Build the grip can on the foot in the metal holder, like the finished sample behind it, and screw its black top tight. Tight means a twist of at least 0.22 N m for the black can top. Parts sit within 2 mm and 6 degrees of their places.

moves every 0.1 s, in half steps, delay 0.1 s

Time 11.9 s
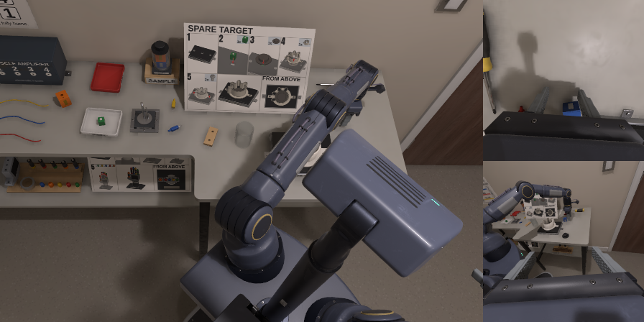C561 R666729315465546582593511534110e619663255 L618811468500600500507500400055e575724409

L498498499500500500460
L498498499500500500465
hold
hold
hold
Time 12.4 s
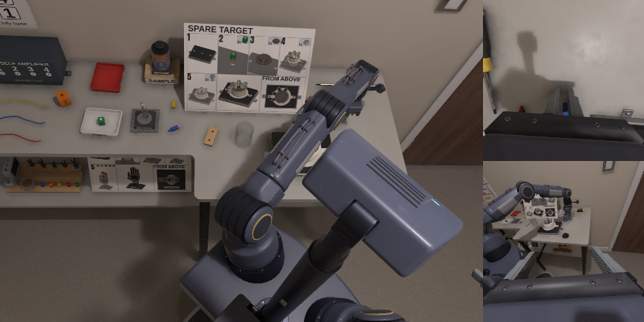C561 R666729315465546582593511534110e619663255 L618811468500600500507500400002e575724409

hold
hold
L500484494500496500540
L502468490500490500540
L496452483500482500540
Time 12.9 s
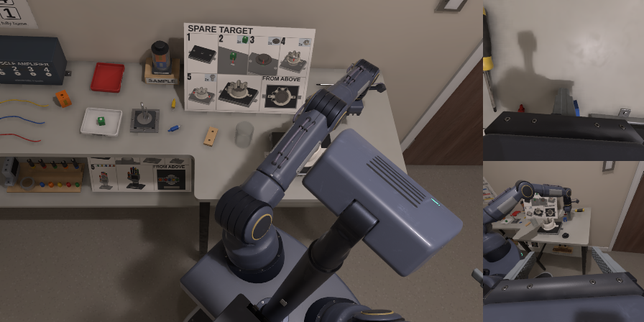C561 R666729315465546582593511534110e619663255 L618808467500600500511500401000e575721408

L483446476500476500540
L464454477500474500540
L446470479500474500540
L450486485500482500533
L463494490500488500500
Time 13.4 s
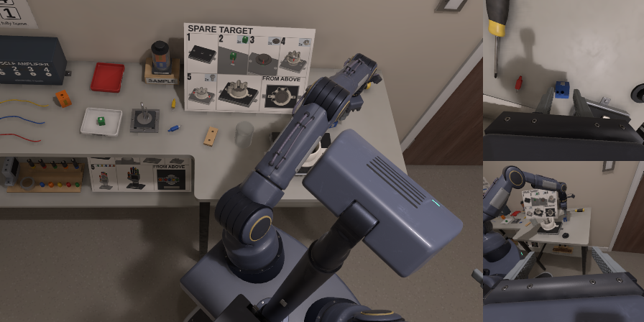C561 R666729315465546582593511534110e619663255 L608798461500600500533500406056e570704403

L480498496
hold
L496500499
hold
L498502499
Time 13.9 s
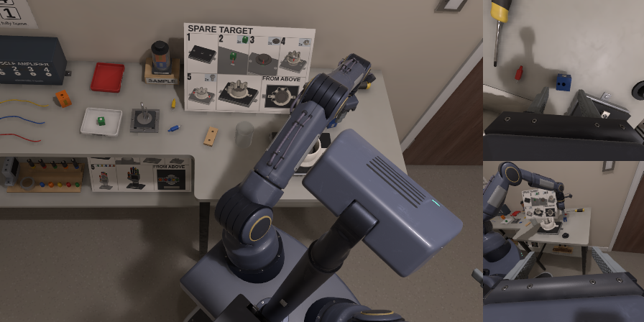C561 R666729315465546582593511534110e619663255 L606798461500600500535500406056e569703403

L500514500500502500500
L501530498
L500542500500502500500
L498548499500502500500
L498540499
